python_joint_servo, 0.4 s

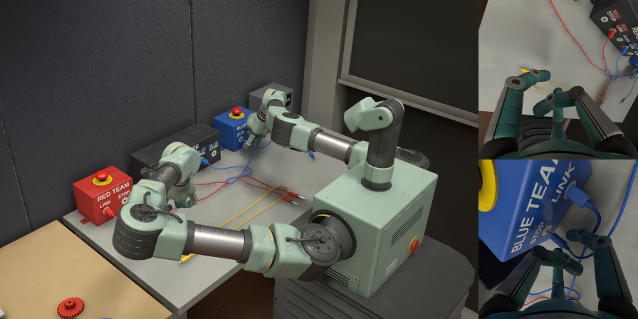R joints 93 -13 102 62 88 74 -78, 734 -348 52, 51 1 -86, -86 -1 -51, 33, tips 0 28 102, 20 11 146, -20 11 146. L joints 117 53 -107 120 107 -73 -120, 515 196 166, 44 -24 -87, 75 -43 50, 33, tips 0 -29 102, 20 -11 147, -19 -11 147. Torso joints 275. Base. Camera -404 934 1027, 58 -63 -53, -73 -68 1
right.servo_j([1.626, -0.220, 1.776, 1.081, 1.530, 1.295, -1.368])
right.gripper.move(0.033)
right.move_thumb(0.000, 0.028, 0.102)
right.move_index(0.020, 0.011, 0.146)
right.move_middle(-0.020, 0.011, 0.146)
left.servo_j([2.047, 0.925, -1.875, 2.100, 1.875, -1.276, -2.094])
left.gripper.move(0.033)
left.move_thumb(0.000, -0.029, 0.102)
left.move_index(0.020, -0.011, 0.147)
left.move_middle(-0.019, -0.011, 0.147)
torso.move(0.275)
base.move(0.000, 0.000, 0.000)

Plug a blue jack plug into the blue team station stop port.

right.servo_j([1.640, -0.258, 1.781, 1.178, 1.517, 1.319, -1.405])
left.move_middle(-0.020, -0.012, 0.147)
